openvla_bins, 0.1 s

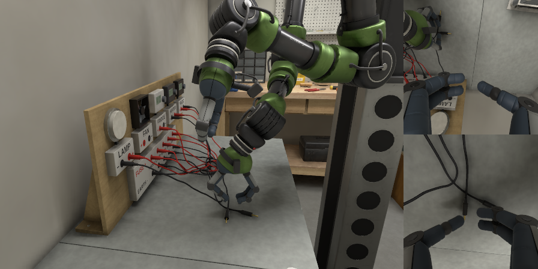R 82 180 722, -2 96 27, 100 1 3, 20, tips 0 -19 129, 12 18 130, -12 18 130. L 2 7 524, -20 91 36, -18 33 -93, 20, tips 0 19 129, 12 -18 130, -12 -18 130. Base. Camera 1252, -2 -95 -33

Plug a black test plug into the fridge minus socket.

127 128 128 128 130 129 41 128 128 128 128 128 128 128 128 128 128 128 128 128 128 128 41 128 128 128 128 128 128 128 128 128 128 128 128
